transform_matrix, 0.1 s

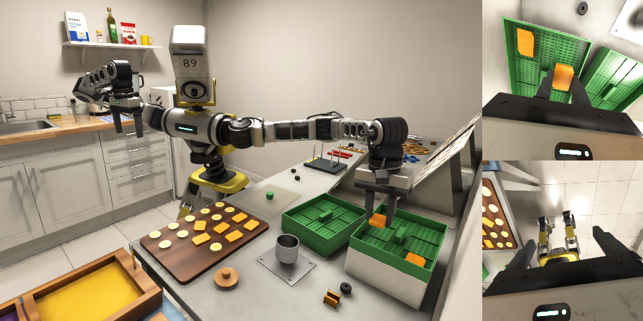R 281 -111 261, 0 0 -100, 0 -100 0, 110. L 182 701 144, 2 9 -100, -19 -98 -9, 33. Base. Camera 809 716 486, -78 -51 -35, -55 83 0
right matrix: 1.000 0.000 0.001 0.281 0.000 -1.000 0.001 -0.111 0.001 -0.001 -1.000 0.261; gripper: 0.110
left matrix: 0.982 -0.186 0.020 0.182 -0.187 -0.978 0.090 0.701 0.003 -0.092 -0.996 0.144; gripper: 0.033
base: 0.000 0.000 0.000

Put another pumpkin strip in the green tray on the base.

right matrix: 1.000 0.000 0.000 0.281 0.000 -1.000 0.000 -0.111 0.000 0.000 -1.000 0.261
left matrix: 0.982 -0.186 0.019 0.164 -0.187 -0.978 0.096 0.741 0.001 -0.098 -0.995 0.144; gripper: 0.030
